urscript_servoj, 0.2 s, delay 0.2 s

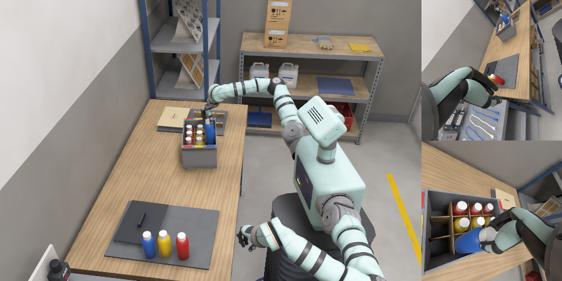R joints 67 110 -71 93 109 -80 83, 399 -601 240, -11 16 -98, 55 -81 -20, 25, tips 12 17 104, 18 55 105, 3 53 105. L joints 28 100 1 120 147 -79 1, 363 280 341, 4 -4 -100, -50 86 -6, 12, tips 12 -27 105, 17 -52 105, 4 -51 106. Torso joints 303. Base. Camera 554 993 1307, -8 -80 -60, -99 11 -1
servoj([1.1635, 1.9258, -1.2403, 1.6258, 1.8969, -1.4023, 1.4545]) # right
rq_move(177) # right
set_thumb([0.012, 0.017, 0.104]) # right
set_index([0.018, 0.055, 0.105]) # right
set_middle([0.003, 0.053, 0.105]) # right
servoj([0.4850, 1.7396, 0.0192, 2.0983, 2.5702, -1.3783, 0.0120]) # left
rq_move(218) # left
set_thumb([0.012, -0.027, 0.105]) # left
set_index([0.017, -0.052, 0.105]) # left
set_middle([0.004, -0.051, 0.106]) # left
set_torso([0.303])
set_base([0.000, 0.000, 0.0000])

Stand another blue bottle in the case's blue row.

servoj([1.1368, 1.9345, -1.2552, 1.6452, 1.8490, -1.3368, 1.4566]) # right
rq_move(224) # right
set_thumb([0.013, 0.034, 0.101]) # right
set_index([0.017, 0.044, 0.102]) # right
set_middle([0.004, 0.049, 0.103]) # right
servoj([0.4786, 1.7401, 0.0253, 2.0982, 2.5709, -1.3780, 0.0106]) # left
set_index([0.018, -0.052, 0.105]) # left
set_middle([0.004, -0.052, 0.106]) # left
